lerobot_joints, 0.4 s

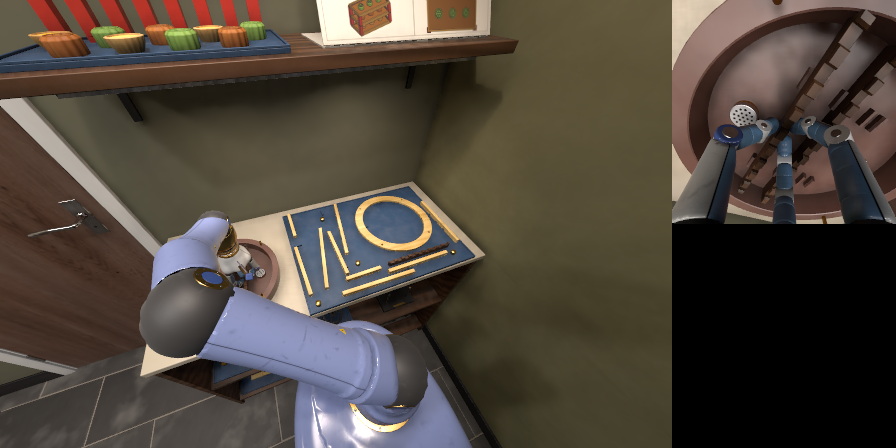R joints -72 49 -55 96 46 59 -84, 470 280 879, 2 0 -100, 8 100 0, 12, tips 0 -15 147, 12 7 145, -12 7 145. Torso joints 506. Base. Camera 16 125 1531, 65 -23 -73, -33 -94 0
{"j1.pos": -71.9, "j2.pos": 49.4, "j3.pos": -55.3, "j4.pos": 96.0, "j5.pos": 46.1, "j6.pos": 59.0, "j7.pos": -84.2, "grip.pos": 9, "thumb_x.pos": 0.0, "thumb_y.pos": -14.9, "thumb_z.pos": 146.5, "index_x.pos": 12.0, "index_y.pos": 7.3, "index_z.pos": 145.3, "middle_x.pos": -11.5, "middle_y.pos": 7.5, "middle_z.pos": 145.4, "t1.pos": 506.4, "forward.pos": 0.0, "left.pos": 0.0, "turn_left.pos": 0.0}

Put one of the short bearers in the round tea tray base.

{"j1.pos": -74.2, "j2.pos": 48.9, "j3.pos": -56.0, "j4.pos": 97.9, "j5.pos": 46.1, "j6.pos": 55.9, "j7.pos": -83.1, "grip.pos": 0, "thumb_x.pos": 0.0, "thumb_y.pos": -10.0, "thumb_z.pos": 144.5, "index_x.pos": 10.6, "index_y.pos": 5.0, "index_z.pos": 144.2, "middle_x.pos": -10.4, "middle_y.pos": 4.8, "middle_z.pos": 144.2, "t1.pos": 506.4, "forward.pos": 0.0, "left.pos": 0.2, "turn_left.pos": 0.0}
